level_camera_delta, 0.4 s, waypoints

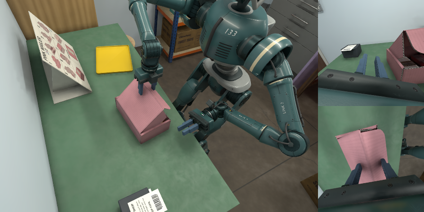R -6 660 605, -5 100 -4, 83 6 55, 55. L 149 707 430, -85 4 -53, -48 35 80, 22. Base. Camera 823, 6 79 61, 100 -7 0

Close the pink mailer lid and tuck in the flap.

R503513503486500521497 L500500500
